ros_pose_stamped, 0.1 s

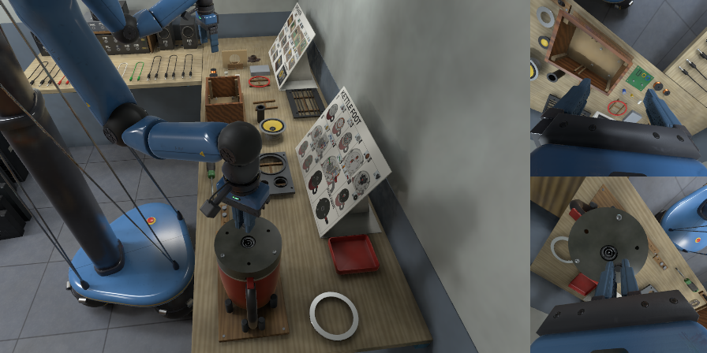R 358 -591 259, 0 1 -100, -65 76 1, 14. L 521 309 270, 0 0 -100, -16 99 0, 94. Base. Camera 234 -1017 841, 26 66 -70, 93 -37 0
right_pose: {position: {x: 0.3577, y: -0.5910, z: 0.2594}, orientation: {x: -0.347, y: 0.938, z: 0.004, w: 0.001}}
right_gripper: {position: 0.0136}
left_pose: {position: {x: 0.5209, y: 0.3088, z: 0.2704}, orientation: {x: 0.080, y: -0.997, z: 0.000, w: 0.000}}
left_gripper: {position: 0.0940}
base: {forward: 0.0000, left: 0.0000, turn_left: 0.000}

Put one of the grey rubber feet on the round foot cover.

right_pose: {position: {x: 0.3487, y: -0.6325, z: 0.2591}, orientation: {x: -0.306, y: 0.952, z: -0.002, w: 0.001}}
right_gripper: {position: 0.0002}
left_pose: {position: {x: 0.5208, y: 0.3089, z: 0.2704}, orientation: {x: 0.080, y: -0.997, z: 0.000, w: 0.000}}
base: {forward: -0.0001, left: 0.0001, turn_left: 0.000}
